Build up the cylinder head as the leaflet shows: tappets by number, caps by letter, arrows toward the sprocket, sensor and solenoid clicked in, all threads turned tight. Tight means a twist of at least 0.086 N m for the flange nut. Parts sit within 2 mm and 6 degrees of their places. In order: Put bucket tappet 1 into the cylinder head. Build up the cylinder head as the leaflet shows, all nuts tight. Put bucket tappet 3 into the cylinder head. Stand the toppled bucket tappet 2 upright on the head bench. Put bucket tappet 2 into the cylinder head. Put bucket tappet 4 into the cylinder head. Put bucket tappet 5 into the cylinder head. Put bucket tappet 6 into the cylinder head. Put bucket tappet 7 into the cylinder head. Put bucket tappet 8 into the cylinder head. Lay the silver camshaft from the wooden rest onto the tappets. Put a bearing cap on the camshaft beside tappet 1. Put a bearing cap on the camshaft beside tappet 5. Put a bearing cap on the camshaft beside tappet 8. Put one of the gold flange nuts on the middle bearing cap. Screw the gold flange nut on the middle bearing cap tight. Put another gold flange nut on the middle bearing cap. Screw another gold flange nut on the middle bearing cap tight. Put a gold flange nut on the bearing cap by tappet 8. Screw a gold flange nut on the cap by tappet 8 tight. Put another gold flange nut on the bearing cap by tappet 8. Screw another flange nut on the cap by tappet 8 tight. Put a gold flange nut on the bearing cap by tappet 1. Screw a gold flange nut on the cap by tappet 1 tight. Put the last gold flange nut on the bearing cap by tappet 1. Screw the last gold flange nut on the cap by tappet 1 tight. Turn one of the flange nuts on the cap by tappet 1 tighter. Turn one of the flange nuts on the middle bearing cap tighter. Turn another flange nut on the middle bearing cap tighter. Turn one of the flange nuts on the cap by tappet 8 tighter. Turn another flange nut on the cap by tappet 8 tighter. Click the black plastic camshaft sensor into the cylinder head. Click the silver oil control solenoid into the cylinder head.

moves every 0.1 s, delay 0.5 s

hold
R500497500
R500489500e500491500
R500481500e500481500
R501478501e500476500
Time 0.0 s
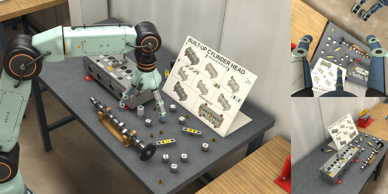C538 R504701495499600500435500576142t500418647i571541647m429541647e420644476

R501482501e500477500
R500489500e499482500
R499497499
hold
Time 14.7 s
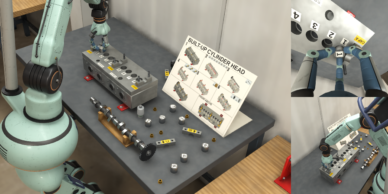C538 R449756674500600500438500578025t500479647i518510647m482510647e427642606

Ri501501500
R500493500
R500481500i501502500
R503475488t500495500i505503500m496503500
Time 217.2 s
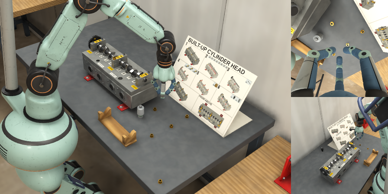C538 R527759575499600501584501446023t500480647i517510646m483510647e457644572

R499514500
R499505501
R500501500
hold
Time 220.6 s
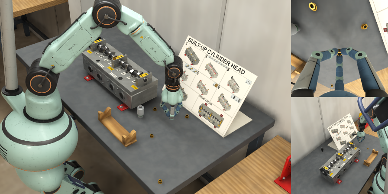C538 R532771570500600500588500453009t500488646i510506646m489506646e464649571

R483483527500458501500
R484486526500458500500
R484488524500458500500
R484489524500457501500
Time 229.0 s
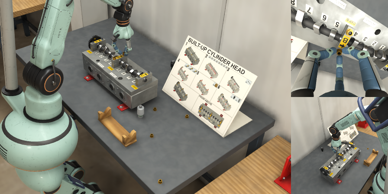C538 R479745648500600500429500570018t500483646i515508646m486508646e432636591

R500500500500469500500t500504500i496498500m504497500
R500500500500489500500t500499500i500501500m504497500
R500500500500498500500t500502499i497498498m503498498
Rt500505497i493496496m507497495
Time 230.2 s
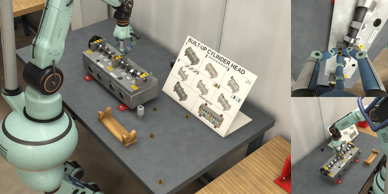C538 R479746648500600500402500478009t500487646i512506646m490506646e432636591

R500500500500555500500
R500500500500555501500i490495495
R499499500500554501500
R499499500500554500500
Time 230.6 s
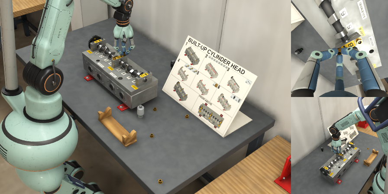C538 R479746648500600500418500557008t500487646i511506646m490505646e432636591

R499500500500554500500
R499500500501555500500
R499500500501555500500
R499499501500555500500
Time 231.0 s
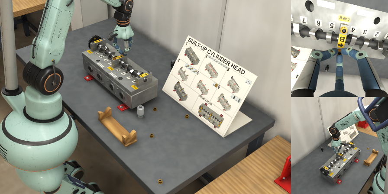C538 R479746648500600500488500599008t500487646i511506646m490505646e432636591

R499499501500554501500
R499500501501555501500
R500500501501554500500
R500499501500555500500
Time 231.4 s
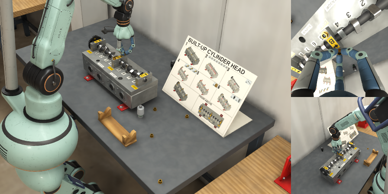C538 R479746647500600500565500576008t500487646i511506646m490505646e432636591

R499499501500554500500
R500500501500555500500
R500500501501554500500
R500499501501554500500
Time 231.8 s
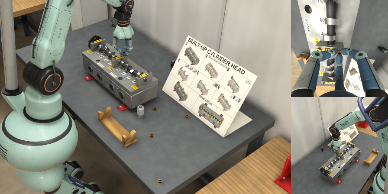C538 R479746647499600500600501503008t500488646i510507646m490506646e432636591

R500499501500555500500t500505498i493495496m508495496
R500500501500554500500t500502499i498498499m503498499
R500500501500548500500t500499500i501501500m499500500
R500500501500508500500t500497500i502502500m497501500
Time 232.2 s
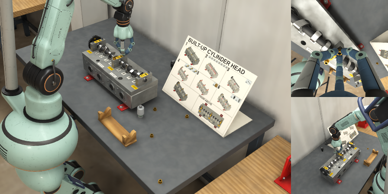C538 R479746647500600500570500428008t500488646i511507646m490506646e432636591

R500500500500467500500
R500500500500449500500
R500500500500444500500
R500500500500444500500
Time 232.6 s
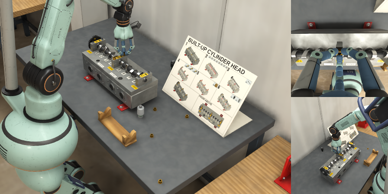C538 R479746647500600500495500400009t500488646i512507646m490506647e432636591

R500500500500444500500
R501500500500446499500
R500500500500445499500m500501500
R500500500500444500500i501500500m499501500
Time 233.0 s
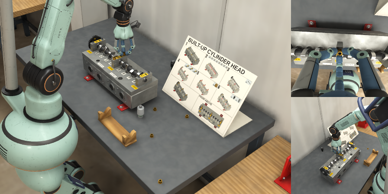C538 R479746648500600500550500413015t500485646i513509646m487507647e432636591

R500500500500445500500
R500500500500445500500
R500500500499444500500t500499500
R500500500499445500500
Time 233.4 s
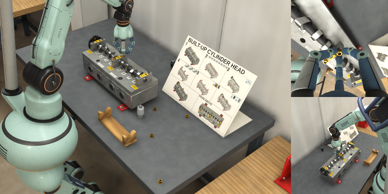C538 R479746648500600500598500480015t500485646i513509646m486507647e432636591

R500500500500445500500t500499501
R500500500500445500500t500499501
R500500500500444499500
R500500500500445499500i501500500
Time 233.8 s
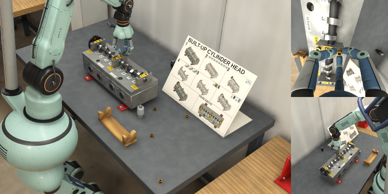C538 R479746648500600500586500551016t500485646i514509646m486508647e432636591

R500500500500445500500
R500500500500445500500
R500500500500444499500
R500500500500445499500
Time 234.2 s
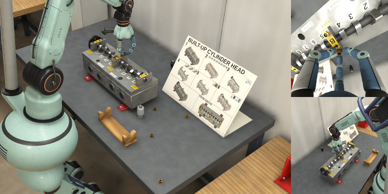C538 R479746648500600500519500598017t500483647i514509646m486508647e432636591

R500500500499445500500
R500500500499444500500
R500500500500444499500t500506500i496498500m505498500
R500500500500446499500
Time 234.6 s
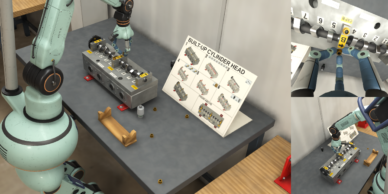C538 R479746648500600500439500579018t500483647i515509646m486508647e432636591

R500500500500449500500t500506500i496498500m505497500
R500500500500468500500t500500499m505497500
Rt500504498i497498498m503498498
R500500500500498500500t500507496i493495496m508496495
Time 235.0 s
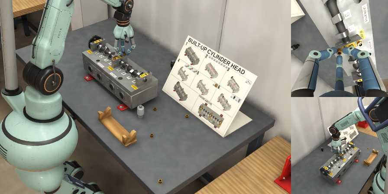C538 R479746648500600500400500507018t500483647i515509646m486508647e432636591

Rt500508497
R500500500i493495496
R500500500500504500500m508496496
R500500500500524500500t500507497i493494496
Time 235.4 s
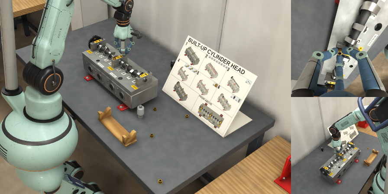C538 R479746648500600500414500450010t500487647i512508647m489506648e432636591

R500500500500545500500
R500500499500554500500t500507496i491494495m509495495
R499500499500554500500t500508496i490495495m509494495
R499500500500555501500t500509496i489494494m510493494
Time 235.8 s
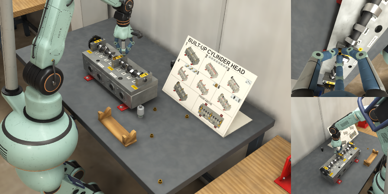C538 R479746648500600500413500450009t500488647i511507646m490506646e432636591

R499500500500556501500i489495494
R499500500500555500500m510494494
R499500500500555500500
R499500500501556500500
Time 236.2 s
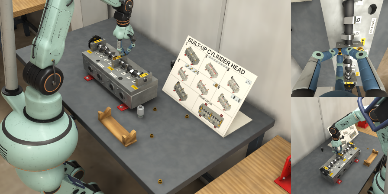C538 R479746648500600500401500513008t500488647i512506646m490506646e432636591

R499500500501555500500
R499500500500555501500
R499500501500556501500
R499500501500555500500
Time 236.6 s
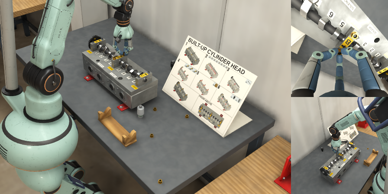C538 R479746648500600500444501583008t500488647i511506646m490505646e432636591

R499500501501555500500
R500500501501555500500t500509495i491494495
R500500501501555501500
R500500501501555501500
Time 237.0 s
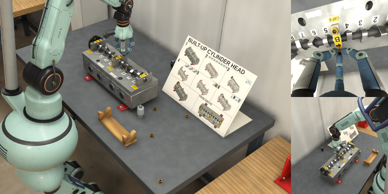C538 R479746647500600499525501597008t500488647i511507646m490506646e432636591

R500500501500555500500
R500500502500555500500
R500500501500556500500
R500499501501556500500
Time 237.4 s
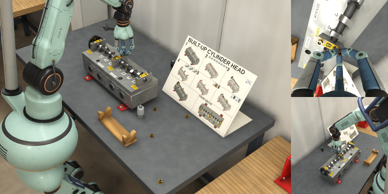C538 R479746647500600500589500546008t500489647i511507646m490506647e432636591

R500500501501555500500
R501500501500556500500
R501500501500555500500t500506497i493495496m508495495
R501500500500556500500t500502499i497498499m503498499
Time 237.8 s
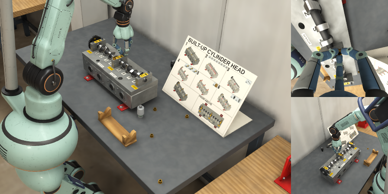C538 R479746647500600500593500464008t500489646i511507646m490506647e432636591

R500499500500547500500t500499500i501501500m499500500
R500500500500508500500t500497500i503502500m497502500
R500500500500467500500t500497500i503502500m497502500
R500500500500449500500
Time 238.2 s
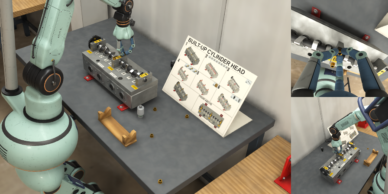C538 R479746648500600500525500403008t500489646i511507646m490506646e432636591

R500500500500445500500t500498500i501500500m498501500
R500500500500444500500t500498500
R500500500500445500500
R500500500500445500500
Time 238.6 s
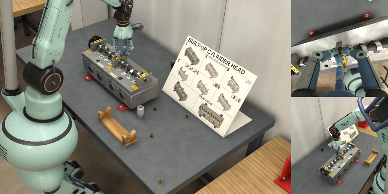C538 R479746648500600500501500400013t500486647i513508646m488507647e432636591

R500500500500445499500
R500500500500445499500
R500500500500444500500
R500500500500444500500
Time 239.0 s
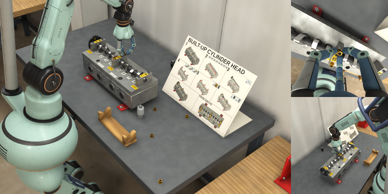C538 R479746648500600500575500434017t500484647i515509646m486509647e432636591

R501500500500445500500
R500500500499444500500
R500500500499445499500
R500500500500445499500
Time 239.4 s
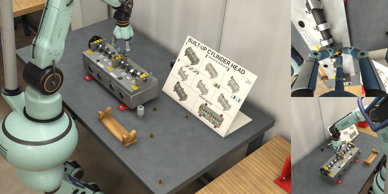C538 R479746648500600500599500511018t500483647i515509646m486509647e432636591

R500500500500444500500
R500500500499445500500
R500500500500444500500
R500500500500445500500
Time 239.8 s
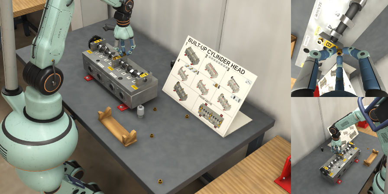C538 R479746648500600500558500582018t500483647i515509646m486509647e432636591

R500500500500445499500
R500500500500444499500
R500500500500446500500
R500500500499444500500
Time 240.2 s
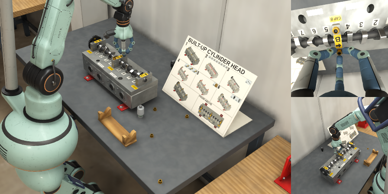C538 R479746648500600500477500597018t500483647i515509646m486509647e432636591

R500500500500445499500t500505500i496498500m504497500
R500500500500446499500
R500500500500450500500t500505500i496498500m504497500
R500500500500469500500t500501500i500499500m505497500
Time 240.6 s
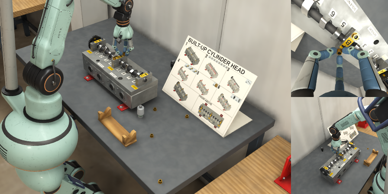C538 R479746648500600500407500538018t500483647i515509646m486509647e432636591

R500500500500488500500t500501499i499499499m501500499
Rt500504498i495496497m505497497
Rt500508496i491494495m508496494
R500500500500505500500m508496496
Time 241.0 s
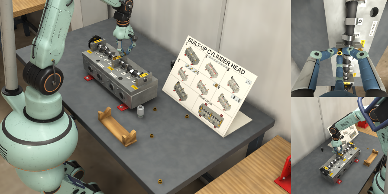C538 R479746648500600500406500467012t500487647i512508647m488507647e432636591

R500500500500524500500i492495496
R500500500500544500500t500506497
R500500500500553500500i491496496m508495496
R500500500500555500500t500507497i490495495m509495495
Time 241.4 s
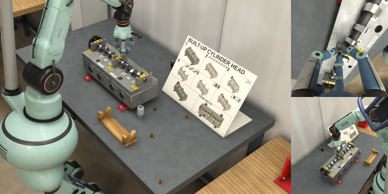C538 R479746648500600500414500449009t500488647i512507646m489505646e432636591

R500500500500555500500t500508496i489495494m510494494
R499500500500554501500t500509496i488495494
R499500500500554501500
R500500500500555500500
